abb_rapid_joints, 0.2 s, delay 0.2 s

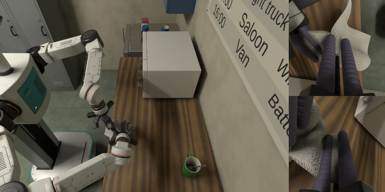R joints 91 59 80 93 137 67 -10, 625 -141 992, -2 90 -43, 4 43 90, 12. L joints 106 7 86 94 -62 -90 26, 557 -175 1017, 26 -17 -95, -97 -4 -25, 13. Torso joints 704. Camera 725 -676 1842, 1 66 -75, 100 -1 0
T_ROB_R: MoveAbsJ [90.9,59.4,80.4,92.9,136.5,67.3,-9.7], vmax, fine, tool0;
T_ROB_R: g_MoveTo 12.3;
T_ROB_L: MoveAbsJ [106.3,7.1,85.6,93.6,-62.0,-90.3,25.7], vmax, fine, tool0;
T_ROB_L: g_MoveTo 13.1;
Set_torso [704.3];

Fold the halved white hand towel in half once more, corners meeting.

T_ROB_R: MoveAbsJ [87.9,55.0,80.3,83.5,136.1,69.6,-17.0], vmax, fine, tool0;
T_ROB_R: g_MoveTo 6.1;
T_ROB_L: MoveAbsJ [101.6,3.0,84.4,84.7,-65.7,-89.0,20.3], vmax, fine, tool0;
T_ROB_L: g_MoveTo 7.6;
